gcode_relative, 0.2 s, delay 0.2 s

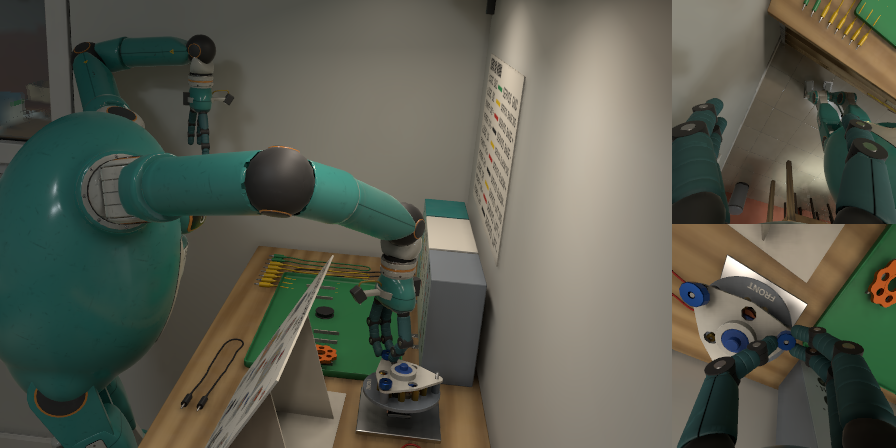R 451 -384 98, 0 0 -100, -12 99 0, 12, tips 0 -15 145, 12 16 147, -12 13 146. L 253 376 299, 0 0 -100, 0 -100 0, 126, tips 0 75 145, 12 -74 147, -12 -74 147. Base. Camera -59 -1386 691, 35 88 -31, 94 -34 7

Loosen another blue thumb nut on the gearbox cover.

T1 G91 G1 X0.8 Y0.8 Z0.1 A0.0 B0.0 C24.0 S0.0
